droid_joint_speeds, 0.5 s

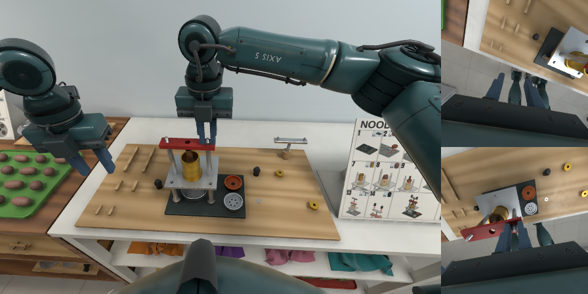R joints 98 15 -85 89 -82 98 -97, 448 -7 257, 0 0 -100, -14 -99 0, 15. L joints 113 58 -104 119 103 -89 61, 389 232 242, 1 -1 -100, 3 -100 1, 42. Torso joints 406. Base. Camera 112 -7 539, 73 -7 -68, -9 -100 0

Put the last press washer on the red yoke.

[0.00, 0.00, 0.00, 0.00, 0.00, 0.00, -0.01, 0.77, 0.00, 0.00, 0.00, 0.00, 0.00, 0.00, 0.00, 0.62, 0.000, 0.000, 0.000, 0.000]
